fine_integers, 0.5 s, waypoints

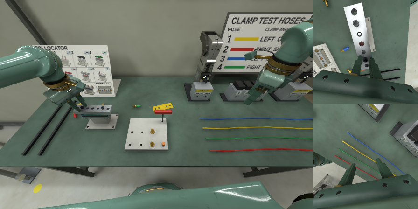R 401 -404 201, 0 -1 -100, 69 -72 0, 61. L 469 302 137, 0 0 -100, -85 52 0, 22. Base. Camera 149 -7 501, 63 -6 -77, -10 -100 0
40133,-40385,20099,29092,11704,-74,6090,46928,30168,13713,-15356,27365,48,2209,0,0,0

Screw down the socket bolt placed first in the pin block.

40141,-40406,20089,29105,11700,-52,6090,46932,30093,13720,-28092,13992,81,2209,-8,-11,-3
